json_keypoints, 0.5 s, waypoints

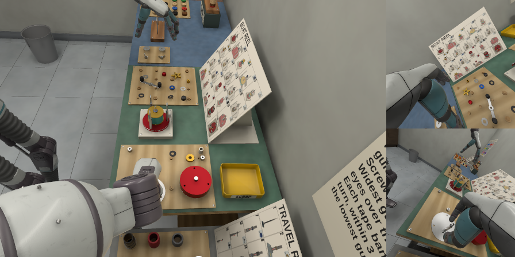R 588 -302 60, 1 -1 -100, 15 99 0, 18, tips 22 31 153, 23 84 155, 9 54 93. L 606 303 187, -1 0 -100, -100 1 1, 119, tips 21 14 152, 30 -130 154, 6 -130 154. Base. Camera 643 -603 728, 11 62 -78, 99 -7 8
{"right": {"points": [587.5, -301.7, 180.4, 585.6, -321.0, 60.5, 591.3, -283.7, 60.3], "thumb": [21.6, 31.1, 153.5], "index": [22.9, 84.3, 154.5], "middle": [8.7, 54.1, 93.2]}, "left": {"points": [607.3, 302.3, 307.5, 536.7, 303.2, 188.1, 675.7, 301.9, 186.8], "thumb": [21.4, 13.5, 151.9], "index": [29.9, -129.6, 153.6], "middle": [5.8, -130.1, 154.5]}, "base": [0.0, 0.0, 0.000]}

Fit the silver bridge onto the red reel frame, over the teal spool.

{"right": {"points": [587.0, -301.5, 158.5, 585.6, -320.9, 38.6, 591.3, -283.5, 38.5], "thumb": [21.5, 31.2, 153.5], "index": [23.1, 84.1, 154.3], "middle": [7.9, 54.2, 92.8]}, "left": {"points": [607.3, 302.4, 307.4, 536.7, 303.2, 188.0, 675.7, 302.0, 186.8]}}
